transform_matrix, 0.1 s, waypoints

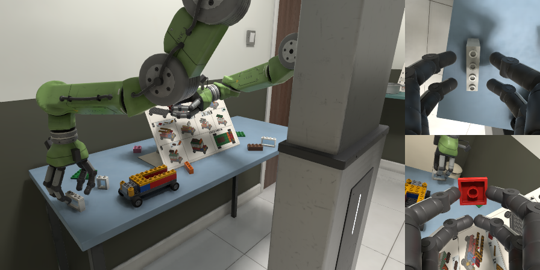R 420 7 223, 25 94 -24, 90 -13 42, 27, tips 19 -20 146, 18 22 146, -18 9 142, -18 -7 142. L 403 362 47, 0 1 -100, 22 -98 -1, 37, tips 18 27 146, 18 -26 146, -18 -27 146, -18 26 146. Base. Camera -284 539 413, 69 -66 -31, -69 -72 0
right matrix: -0.364 0.897 0.252 0.420 0.324 -0.132 0.937 0.007 0.874 0.422 -0.242 0.223; gripper: 0.027; thumb: 0.019 -0.020 0.146; index: 0.018 0.022 0.146; middle: -0.018 0.009 0.142; ring: -0.018 -0.007 0.142
left matrix: 0.975 0.221 0.005 0.403 0.221 -0.975 0.008 0.362 0.006 -0.007 -1.000 0.047; gripper: 0.037; thumb: 0.018 0.027 0.146; index: 0.018 -0.026 0.146; middle: -0.018 -0.027 0.146; ring: -0.018 0.026 0.146
base: 0.000 0.000 0.000

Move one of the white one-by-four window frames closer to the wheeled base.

right matrix: -0.222 0.940 0.260 0.413 0.177 -0.223 0.959 0.016 0.959 0.258 -0.117 0.213; gripper: 0.012; thumb: 0.019 -0.012 0.144; index: 0.018 0.008 0.142
left matrix: 0.975 0.221 0.007 0.402 0.221 -0.975 0.007 0.362 0.008 -0.005 -1.000 0.060; middle: -0.018 -0.028 0.146; ring: -0.018 0.027 0.146
base: -0.001 0.000 0.000
